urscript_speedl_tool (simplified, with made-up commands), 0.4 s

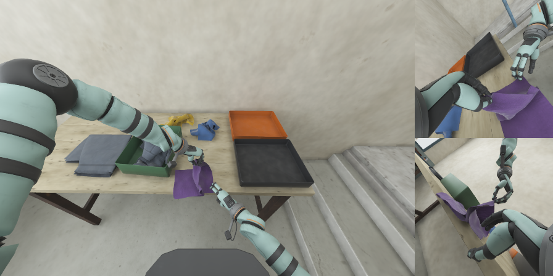R 35 620 271, -39 74 55, -43 -67 60, 53, tips 13 6 104, 18 72 105, 4 72 105. L -47 506 357, 1 100 0, -94 1 -34, 0, tips 14 -35 103, 18 -46 105, 3 -45 104. Base. Head 0 40. Camera 1428, 0 70 71, 100 0 0

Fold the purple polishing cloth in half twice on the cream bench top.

right: speedl(in_tool([-0.004, -0.008, 0.040, 0.00, 0.00, 0.00]), a=5)
right: rq_move(87)
right: set_thumb([0.000, 0.000, 0.000])
right: set_index([0.000, 0.000, 0.000])
right: set_middle([0.000, 0.000, 0.000])
left: speedl(in_tool([0.000, 0.000, 0.002, 0.00, 0.00, 0.00]), a=5)
left: rq_move(255)
left: set_thumb([0.000, 0.000, 0.000])
left: set_index([0.000, 0.000, 0.000])
left: set_middle([0.000, 0.000, 0.000])
set_base([0.000, 0.000, 0.000])
set_head([0.00, 0.00])
